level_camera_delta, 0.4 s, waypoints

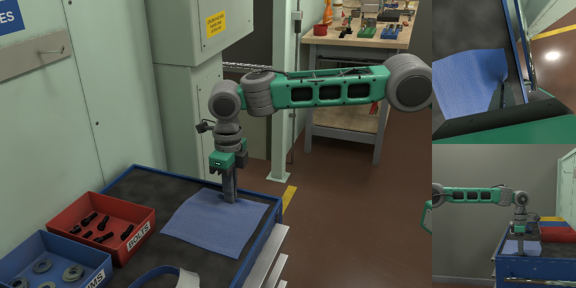R 2 589 804, 0 100 0, 46 0 89, 5. Camera 1564, -3 48 88, 100 6 0

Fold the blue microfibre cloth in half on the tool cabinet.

R499504496500500500495
